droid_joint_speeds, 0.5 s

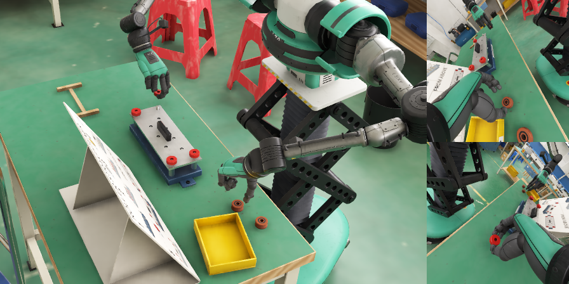R joints 88 72 -100 110 119 -61 -79, 386 -219 47, 1 0 -100, -21 98 0, 19, tips 15 28 124, 24 62 126, 7 62 125, -10 40 63, -21 40 57. L joints 94 85 -106 112 118 -52 -67, 392 280 55, 0 0 -100, -20 98 0, 44, tips 15 -18 124, 24 -76 125, 6 -76 125, -10 -41 66, -22 -39 59. Torso joints 245. Base. Camera 997 1161 1053, -40 -67 -62, -88 48 5

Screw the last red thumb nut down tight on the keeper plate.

[0.15, -0.36, 0.13, -0.19, 0.13, -0.54, -0.31, 0.96, 0.002, 0.004, -0.001, -0.001, -0.002, -0.001, 0.000, -0.002, 0.000, 0.000, 0.001, -0.008, 0.000, 0.001, -0.008, 0.00, 0.00, 0.00, 0.00, 0.00, 0.00, 0.00, 0.54, 0.000, 0.000, 0.000, 0.000, 0.000, 0.000, 0.000, 0.000, 0.000, 0.000, 0.000, 0.000, 0.000, 0.000, 0.000, -0.001, 0.000, 0.000, 0.000]
